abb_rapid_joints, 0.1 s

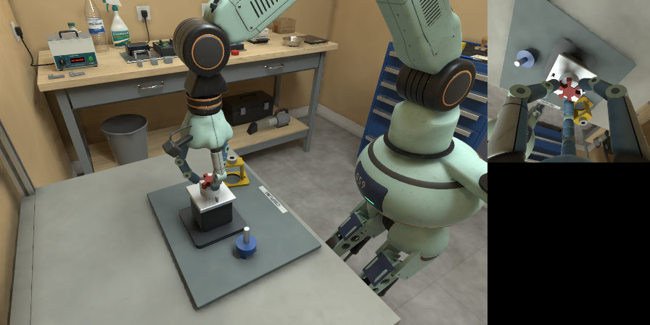R joints -11 29 88 -2 56 85, 522 106 141, 0 0 -100, 31 -95 0, 36, tips 0 -25 146, 23 13 146, -23 13 146. Torso joints 280. Base. Camera 549 576 497, -17 -81 -56, -98 19 2
MoveAbsJ [-11.5,28.5,88.4,-2.1,55.7,84.5], vmax, fine, tool0;
g_MoveTo 35.7;
Set_thumb [0.0,-24.7,145.9];
Set_index [22.9,12.8,145.9];
Set_middle [-23.0,13.2,145.9];
Set_torso [280.0];
Set_base [0.0,0.0,0.0];

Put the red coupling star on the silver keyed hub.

MoveAbsJ [-11.5,28.6,88.5,-2.1,55.6,84.5], vmax, fine, tool0;
g_MoveTo 21.8;
Set_thumb [0.0,-23.7,145.3];
Set_index [21.6,11.6,145.4];
Set_middle [-21.4,12.4,145.4];
Set_base [-0.1,0.0,0.0];
